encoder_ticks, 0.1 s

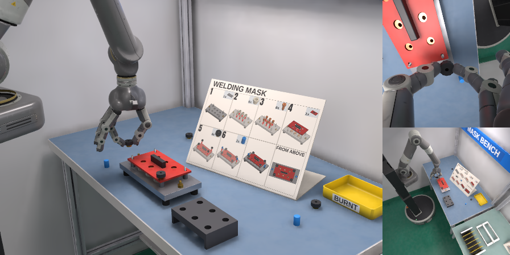R joints 33 28 14 132 -23 28 -158, 411 -128 134, -4 2 -100, -82 57 5, 19, tips 0 -21 175, 30 94 176, 0 21 177, -30 95 177. Torso joints 892. Base. Camera -533 -1125 685, 73 58 -36, 61 -79 -3
2419,2364,2203,3554,1791,2365,247,19,0,-21,175,30,94,176,0,21,177,-30,95,177,892,0,0,2048

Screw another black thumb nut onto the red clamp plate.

2500,2391,2292,3546,1671,2378,186,4,0,5,162,30,94,176,0,-20,155,-30,95,176,892,0,0,2048
